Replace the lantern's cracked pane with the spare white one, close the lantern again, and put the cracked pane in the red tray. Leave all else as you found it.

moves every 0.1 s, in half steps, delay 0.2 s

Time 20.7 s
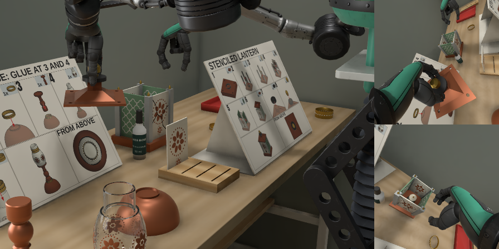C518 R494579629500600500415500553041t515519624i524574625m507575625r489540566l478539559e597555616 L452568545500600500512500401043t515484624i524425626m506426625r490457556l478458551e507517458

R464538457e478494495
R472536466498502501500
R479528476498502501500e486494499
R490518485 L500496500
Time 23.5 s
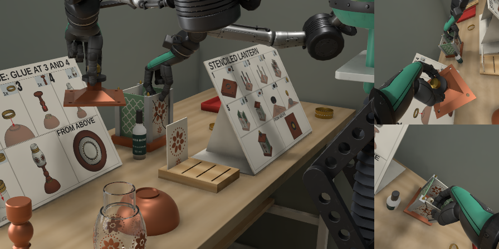C518 R484598617500600500416500554010t516537622i523562624m506561624r490540565l479539558e590555611 L452568545500600500512500401044t515484624i524425626m506426625r490457556l478458551e507517458

Rm500503501r500500501
hold
hold
Rt500503500i500497500m500497500
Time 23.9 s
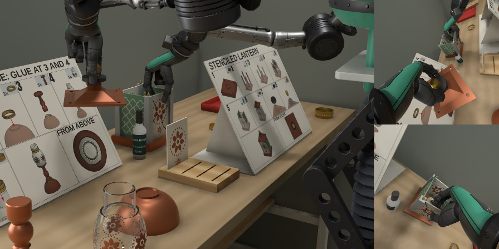C518 R484599617500600500416500555019t515530624i524564625m506564625r490540566l479539560e590555611 L452568545500600500512500401044t515484624i524425626m506426625r490457556l478458551e507517458

Rt500505500i500495500m500495500 Lt503473494
Ri500495500m500495500
Rt500504500i500494500m500494500
Rt500503501i500494500m500495500
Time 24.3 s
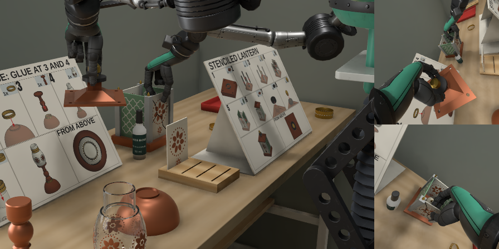C518 R484599617500600500416500555013t515533624i524560626m506561626r490540566l479539560e590555611 L452568545500600500512500401044t516484624i524425626m506426625r490457556l478458551e507517458

Rt500503501i500494500m500494500
Rt500504500i500494500m500494500
Rt500506500
Rt500505499i499497499m500498499
